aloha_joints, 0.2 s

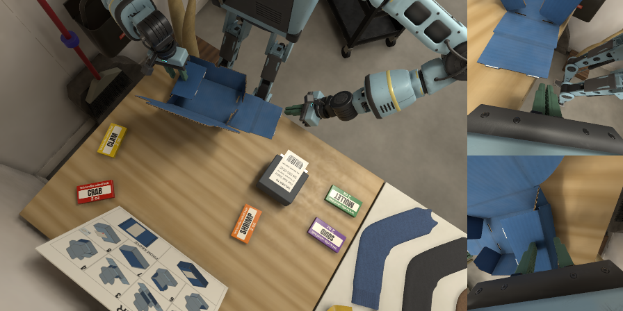R joints 56 35 -57 124 60 -100 63, 347 -112 893, -2 18 -98, 15 -97 -18, 35. L joints 54 83 -96 123 112 -17 -84, 230 260 797, 11 -70 -71, -99 -15 0, 3. Torso joints 480. Base. Camera 742 265 1766, -27 -10 -96, -48 88 4
[0.937, 1.445, -1.670, 2.142, 1.959, -0.301, -1.464, 0.03, 0.984, 0.609, -1.001, 2.156, 1.055, -1.740, 1.104, 0.31, 0.480, 0.000, 0.000, 0.000]

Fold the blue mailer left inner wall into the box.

[0.939, 1.394, -1.689, 2.123, 1.876, -0.273, -1.384, 0.06, 0.981, 0.610, -1.009, 2.148, 1.046, -1.741, 1.100, 0.31, 0.480, 0.000, 0.000, 0.000]
